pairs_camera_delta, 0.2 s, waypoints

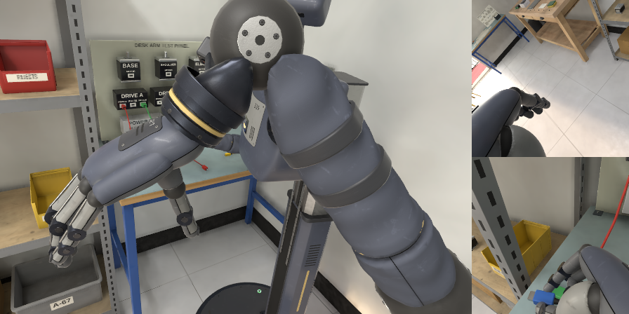R -398 21 1173, -53 84 -10, -71 -38 59, 5, tips 16 32 125, 16 59 126, 7 44 64, -10 41 57, -21 41 52. L -106 78 319, -9 88 46, 97 -3 24, 96, tips 15 12 123, 21 -106 124, 4 -106 125, -13 -107 122, -28 -104 102. Base. Camera 666, 9 -88 -46

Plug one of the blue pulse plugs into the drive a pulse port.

R: position x=-3 y=-23 z=+11 rotation rx=-1.0 ry=+8.6 rz=+3.9 grip=-5 thumb thumb_x=+1 thumb_y=+12 thumb_z=-3 index index_x=+2 index_y=-12 index_z=-4 middle middle_x=+0 middle_y=+1 middle_z=-1 ring ring_x=-1 ring_y=+1 ring_z=-1 little little_x=+0 little_y=+0 little_z=+0 | L: position x=+0 y=+0 z=+0 | base forward=+0 left=+0 turn_left=+0.0
